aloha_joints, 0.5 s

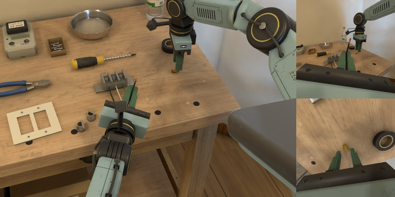R joints -60 132 18 48 139 -72 -54, 490 -598 41, 0 -1 -100, 54 -84 1, 30. L joints 87 -16 -107 55 89 16 173, 509 -336 129, 30 -95 1, -92 -30 -25, 3. Torso joints 210. Camera 166 287 813, 30 -64 -71, -89 -45 2
[1.510, -0.275, -1.868, 0.958, 1.553, 0.276, 3.022, 0.03, -1.041, 2.303, 0.312, 0.839, 2.418, -1.265, -0.941, 0.27, 0.210]

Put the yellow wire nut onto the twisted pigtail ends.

[1.510, -0.275, -1.868, 0.958, 1.552, 0.276, 3.023, 0.00, -1.083, 2.295, 0.359, 0.829, 2.388, -1.251, -1.144, 0.27, 0.210]
